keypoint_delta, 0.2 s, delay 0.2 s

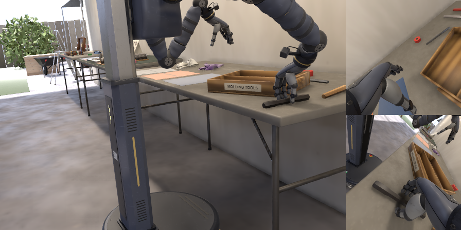R 377 263 1144, 0 100 0, -41 0 91, 44, tips 15 17 124, 21 76 125, 4 76 125, -12 77 122, -27 79 109. L 238 83 1689, 0 100 0, -88 0 -47, 96, tips 15 12 123, 21 -106 124, 4 -106 125, -13 -107 122, -28 -104 102. Base. Camera 1086, -2 25 97, 100 8 0

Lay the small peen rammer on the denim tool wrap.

R500502500498500504502500496t500500500i500500500m500500500r500500500l500500500 L500500500
